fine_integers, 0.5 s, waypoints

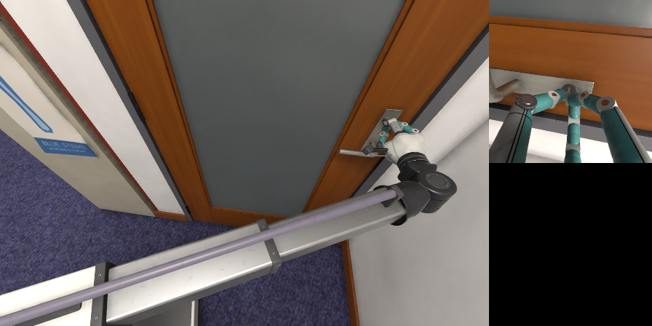R 481 -965 1101, 96 -25 -14, 2 -43 90, 4, tips 0 -17 146, 3 2 140, -4 9 142. Camera 55 -494 1542, 60 -5 -80, -10 -100 -1
48099,-96505,110131,17069,8086,12565,449,0,-1655,14598,331,189,14042,-432,943,14220

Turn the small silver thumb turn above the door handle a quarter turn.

48521,-96360,110218,17563,7395,13307,560,0,499,13346,-1120,-660,12888,1176,-664,12716
